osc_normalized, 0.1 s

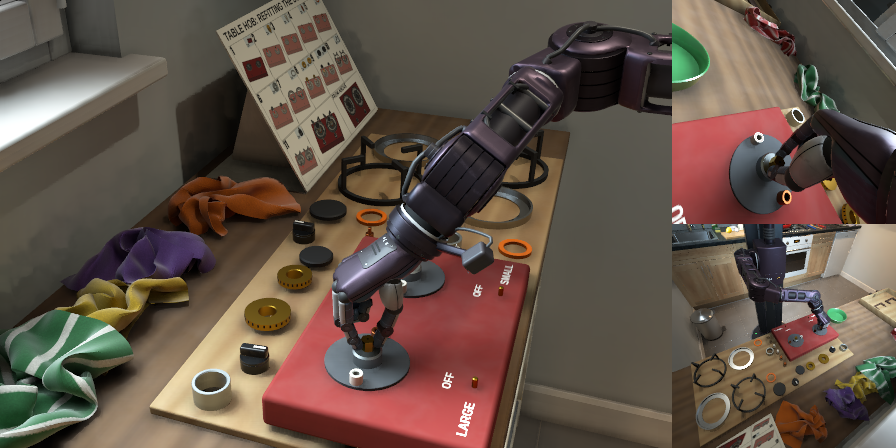R 493 187 88, 0 0 -100, 76 65 0, 4, tips 13 26 104, 13 48 106, 5 38 58, -8 35 52, -18 34 47. Base. Camera 201 756 586, 44 -76 -49, -87 -50 0

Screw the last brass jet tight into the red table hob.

[0.000, 0.000, 0.000, 0.000, 0.000, 0.000, 0.78, 0.002, -0.014, 0.000, -0.002, 0.014, 0.000, 0.000, 0.000, 0.000, 0.000, 0.000, 0.000, 0.000, 0.000, 0.000, 0.000, 0.000, 0.000]
